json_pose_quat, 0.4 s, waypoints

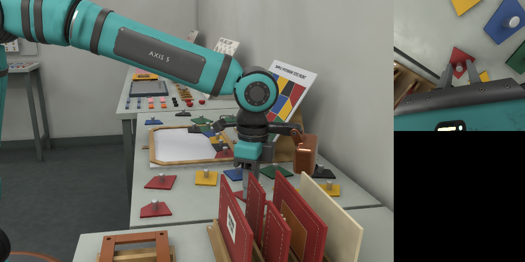R 743 71 20, 0 0 -100, 26 97 0, 32. Camera 744 -624 383, -16 94 -31, 99 17 -1
{"arm": {"position": [0.743, 0.071, 0.020], "rotation": [0.001, 0.130, 0.991, 0.000], "gripper": 0.032}}

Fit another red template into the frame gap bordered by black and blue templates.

{"arm": {"position": [0.744, 0.071, 0.021], "gripper": 0.000}}
